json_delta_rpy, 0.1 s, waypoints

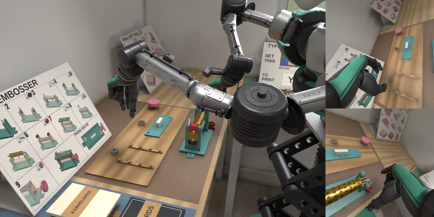R 370 -164 833, 3 1 -100, 40 -91 0, 70, tips 15 -12 123, 15 104 124, 6 43 75, -10 41 66, -22 39 59. L 639 59 915, 0 0 -100, -50 87 0, 40, tips 15 -19 124, 23 -74 125, 6 -74 125, -10 -40 66, -21 -39 60. Base. Camera 459 859 1295, 9 -90 -42, -99 -10 1

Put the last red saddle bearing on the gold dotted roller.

{"right": {"position": {"x": 0.0, "y": 0.0, "z": -4.0}, "rotation": {"roll": 0.3, "pitch": 0.1, "yaw": 0.6}, "grip": 0.69, "thumb": {"thumb_x": 0.0, "thumb_y": 5.2, "thumb_z": 1.1}, "index": {"index_x": 0.0, "index_y": -6.1, "index_z": 1.0}, "middle": {"middle_x": 0.1, "middle_y": 0.0, "middle_z": 0.3}, "ring": {"ring_x": -0.1, "ring_y": 0.2, "ring_z": -0.7}, "little": {"little_x": 0.1, "little_y": 0.0, "little_z": 0.1}}, "left": {"position": {"x": -0.2, "y": 0.1, "z": 0.4}, "grip": 0.41, "thumb": {"thumb_x": 0.0, "thumb_y": -0.6, "thumb_z": 0.1}, "index": {"index_x": -0.2, "index_y": 0.4, "index_z": -0.1}, "middle": {"middle_x": 0.0, "middle_y": 0.7, "middle_z": 0.0}, "ring": {"ring_x": 0.0, "ring_y": -0.1, "ring_z": -0.6}, "little": {"little_x": -0.8, "little_y": -0.7, "little_z": -0.5}}, "base": {"forward": 0.0, "left": -0.3, "turn_left": 0.0}}
